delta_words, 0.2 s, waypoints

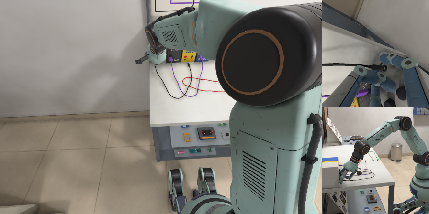R -31 427 560, -11 85 52, -4 -52 85, 28, tips 0 28 102, 17 9 145, -16 9 145. Base. Camera 451, 0 84 55, 100 0 0

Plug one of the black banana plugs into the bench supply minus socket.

R right 1 up 1 near 3 tipaway 1 tipright 1 open 2t500500501i502501502m498501501 B500500500
